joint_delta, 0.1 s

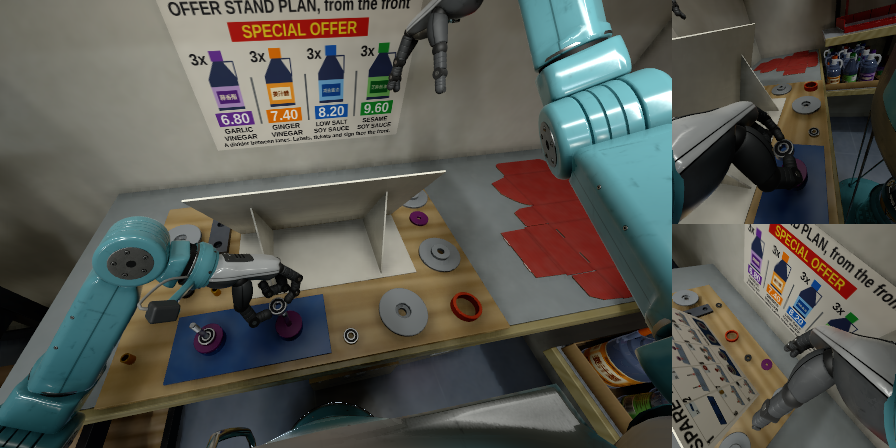R joints 94 23 -32 56 63 -111 9, 579 -232 361, -33 15 -93, 90 34 -26, 96, tips 15 -12 123, 21 106 124, 4 106 125. L joints 27 28 -28 129 71 -89 12, 305 53 119, -40 -26 -88, -53 85 -1, 15, tips 17 -26 106, 18 -66 108, 6 -45 63. Torso joints 353. Base. Camera 130 -13 527, 65 -11 -75, -16 -99 0

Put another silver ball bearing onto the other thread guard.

R500500500501500500501500t500500500 L510490490493500497498497t499500499i500504498m500501500
